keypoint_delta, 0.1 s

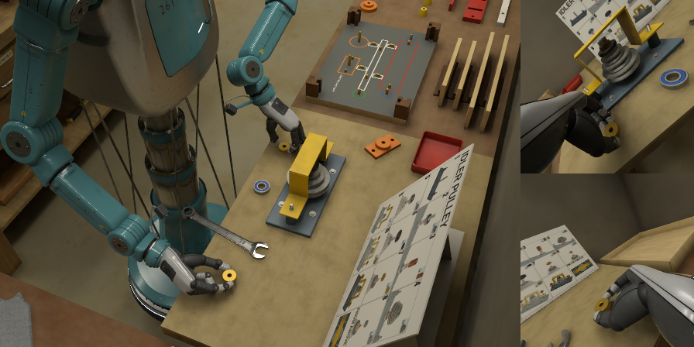R -113 1016 626, 91 37 17, 18 0 -98, 13, tips 14 28 124, 15 67 125, 6 45 63. L 18 1024 1011, 0 100 0, -91 0 40, 21, tips 15 -29 124, 24 -67 125, 6 -65 124. Base. Camera 1899, -3 74 67, 100 4 0

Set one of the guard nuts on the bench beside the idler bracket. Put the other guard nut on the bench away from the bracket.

R501503501502501488497501513t501512497i502489497m500500500 L500500500514500494486500506t504480494i498514495m500505499 B500500500
